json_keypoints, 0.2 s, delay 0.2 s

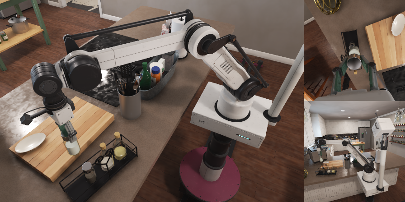R 703 -480 1250, 1 0 -100, -24 -97 0, 38. Camera 997 7 1882, -64 -34 -69, -47 88 0
{"arm": {"points": [702.8, -479.6, 1370.1, 710.6, -451.5, 1250.1, 696.4, -508.0, 1250.1]}}

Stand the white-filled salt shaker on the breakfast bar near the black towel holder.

{"arm": {"points": [668.9, -485.9, 1400.8, 674.6, -464.3, 1280.8, 663.8, -507.6, 1280.8]}}
